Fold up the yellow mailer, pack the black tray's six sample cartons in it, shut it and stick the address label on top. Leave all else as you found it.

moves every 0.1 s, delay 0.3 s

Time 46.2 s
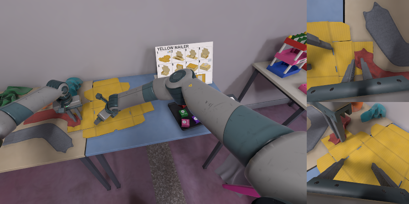C546 R423682389449581531553500585110e527583346 L387682384497600507409500459022e377593297

L499503498500500500494
hold
L497502498
L497502498500499501500
L497503498
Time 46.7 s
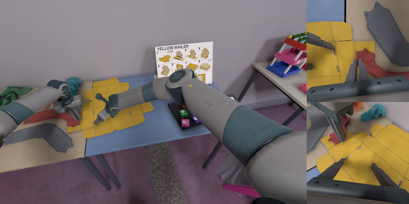C546 R423682389449580531552500585110e527583345 L388682384498600507409501459008e378593297

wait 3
L497502498
hold
hold
L497503498
hold
hold
L497502497
hold
hold
L497503498
hold
hold
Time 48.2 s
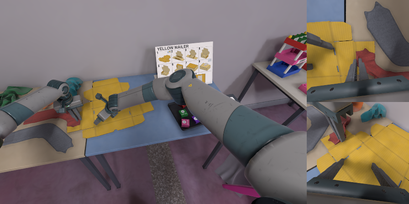C546 R423682389449581531552500585110e527583345 L388682384497600507409501459008e377593297

hold
hold
hold
hold
L497502497
hold
hold
L497503498
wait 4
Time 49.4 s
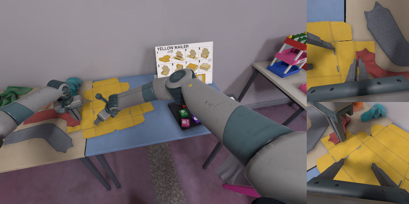C546 R423682389449580531552500585110e527583345 L388682385497600507409501459008e378593297

hold
L497502497
hold
hold
L497503498
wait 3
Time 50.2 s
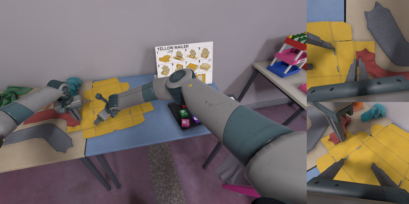C546 R423682389449581531552500585110e527583345 L388682384497600507409501459008e377593297

hold
hold
L497502497
hold
hold
L497503498
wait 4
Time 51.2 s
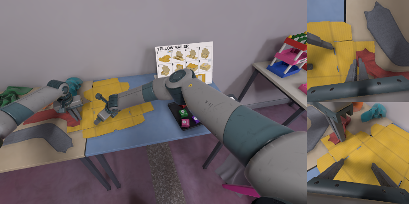C546 R423682389449581531552500585110e527583345 L388682384497600507409501459008e377593297

L497502497
hold
hold
L497503498
hold
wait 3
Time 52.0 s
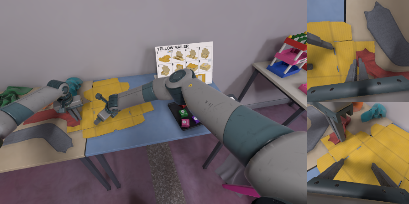C546 R423682389449581531552500585110e527583345 L388682384497600507409501459008e378593297

R504498498
R502491497
R492489495
R479489492e478495494
R469494490500502500500
R465497489
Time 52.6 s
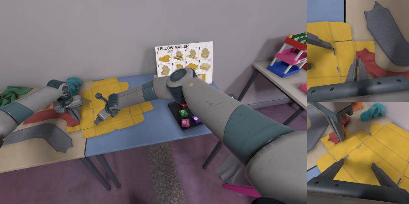C546 R423680388450581531553500585110e526581345 L388682384497600507409500459008e377593297

R468501489500502500500
R474504491500502500500
R484508494
R493511496
R499510499 L501501498
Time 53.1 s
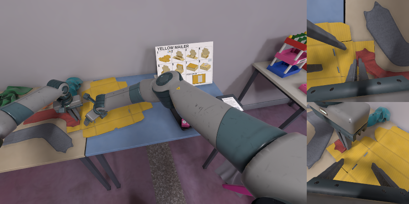C546 R409679385451581531555501583110e513583340 L388682384497600507409500458008e378593297

R501509498 L502499499
L503498499
R502508498
hold
R502508498
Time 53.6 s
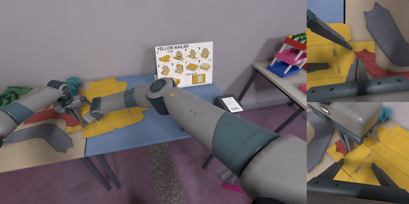C546 R407682384451581532556500583110e510586337 L388682384496600507409500458007e377593297

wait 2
L501499503501500500500
L500499505502500500495
L499499507
L499499507502501501500
L498498508
